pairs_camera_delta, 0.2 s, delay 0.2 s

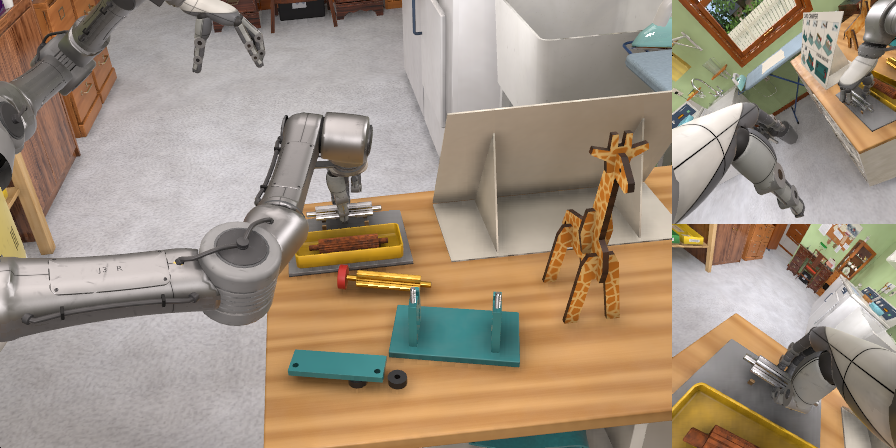R 13 -25 1339, 8 83 55, -6 -55 84, 21, tips 15 32 134, 25 69 135, 7 69 135, -11 46 60. L -214 -317 1402, 8 83 55, -98 16 -10, 104, tips 9 10 133, 25 -112 135, 6 -113 135, -11 -113 131. Camera 758, -8 -83 -55

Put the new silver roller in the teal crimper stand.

R: position x=-2 y=-43 z=-29 grip=-15 thumb thumb_x=+1 thumb_y=+24 thumb_z=-8 index index_x=-2 index_y=-12 index_z=-4 middle middle_x=-1 middle_y=-10 middle_z=-5 ring ring_x=+0 ring_y=+0 ring_z=+0
